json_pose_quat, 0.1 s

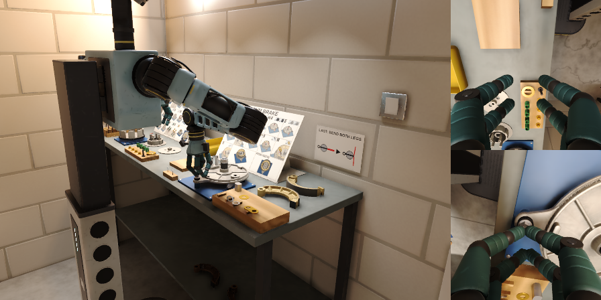R 288 -49 73, 4 -9 -99, 95 30 1, 0, tips 18 -8 128, 19 6 128, -19 6 130, -19 -4 130. L 302 335 200, 0 0 -100, -100 -3 0, 32, tips 19 24 131, 19 -24 131, -19 -24 131, -19 23 131. Base. Camera -319 -1090 527, 55 79 -29, 82 -57 0
{"right": {"position": [0.288, -0.049, 0.073], "rotation": [0.043, 0.590, 0.806, -0.026], "gripper": 0.000, "thumb": [0.018, -0.008, 0.128], "index": [0.019, 0.006, 0.128], "middle": [-0.019, 0.006, 0.130], "ring": [-0.019, -0.004, 0.130]}, "left": {"position": [0.302, 0.335, 0.200], "rotation": [0.000, 0.716, -0.698, -0.002], "gripper": 0.032, "thumb": [0.019, 0.024, 0.131], "index": [0.019, -0.024, 0.131], "middle": [-0.019, -0.024, 0.131], "ring": [-0.019, 0.023, 0.131]}, "base": [0.000, 0.000, 0.000]}

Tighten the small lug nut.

{"right": {"position": [0.279, -0.050, 0.066], "rotation": [0.036, 0.756, 0.653, -0.040], "thumb": [0.018, 0.004, 0.122], "index": [0.019, -0.015, 0.116], "middle": [-0.019, -0.020, 0.113], "ring": [-0.019, 0.022, 0.113]}, "left": {"position": [0.303, 0.335, 0.200], "rotation": [0.000, 0.716, -0.698, -0.003], "thumb": [0.018, 0.024, 0.131], "ring": [-0.019, 0.024, 0.131]}}
